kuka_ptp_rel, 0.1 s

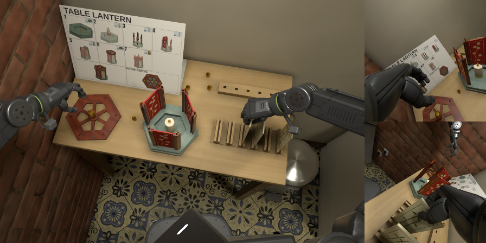R joints 83 62 -113 103 115 -36 -60, 448 -214 189, 0 0 -100, 19 98 0, 2, tips 13 31 104, 18 46 106, 4 43 106, -10 40 102, -23 41 92. L joints 85 72 -107 98 112 -25 -17, 532 298 260, 3 -27 -96, -88 45 -15, 30, tips 12 -18 105, 20 -60 105, 6 -61 105, -8 -34 55, -18 -33 50. Torso joints 877. Base. Camera 151 25 1063, 34 -3 -94, -9 -100 0

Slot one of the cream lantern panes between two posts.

R: PTP_REL {A1 2.59, A2 -0.31, A3 -0.45, A4 2.84, A5 -3.35, A6 0.55, A7 6.94}
R: GRIP(0.0)
L: GRIP(29.2)
